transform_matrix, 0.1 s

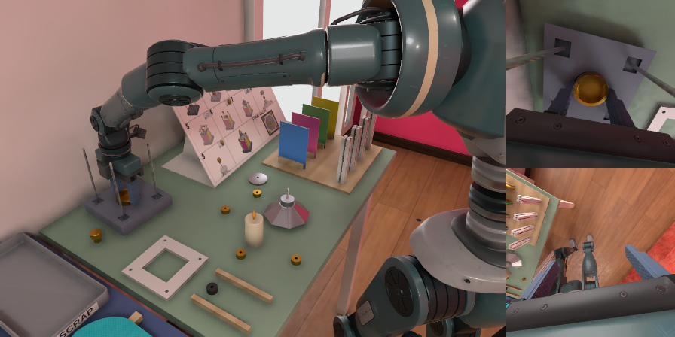R 358 -214 383, 0 0 -100, 0 -100 0, 110. L 333 689 34, 2 1 -100, -72 -69 -2, 52. Base. Camera -458 493 614, 82 -12 -55, -15 -99 0
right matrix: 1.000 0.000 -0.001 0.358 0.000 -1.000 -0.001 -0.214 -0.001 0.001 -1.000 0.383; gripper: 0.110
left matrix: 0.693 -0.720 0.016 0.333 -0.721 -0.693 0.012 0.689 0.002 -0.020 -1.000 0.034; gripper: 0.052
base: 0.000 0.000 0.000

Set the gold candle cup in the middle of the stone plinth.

right matrix: 1.000 0.000 0.000 0.357 0.000 -1.000 0.000 -0.215 0.000 0.000 -1.000 0.383
left matrix: 0.693 -0.721 0.003 0.328 -0.721 -0.693 -0.001 0.684 0.002 -0.002 -1.000 0.034; gripper: 0.040
